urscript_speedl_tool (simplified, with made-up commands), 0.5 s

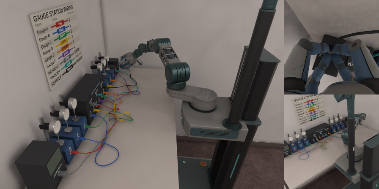R -172 644 1535, -71 66 25, -55 -30 -78, 13, tips 0 -19 156, 16 0 155, 0 12 152, -12 0 152. Base. Camera 1566, 0 52 85, 100 0 0

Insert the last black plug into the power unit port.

speedl(in_tool([-0.008, 0.009, 0.013, -0.05, 0.02, -0.02]), a=5)
rq_move(244)
set_thumb([0.000, 0.000, 0.000])
set_index([0.000, 0.000, 0.000])
set_middle([0.000, 0.000, 0.000])
set_ring([0.000, 0.000, 0.000])
set_base([0.000, 0.000, 0.000])
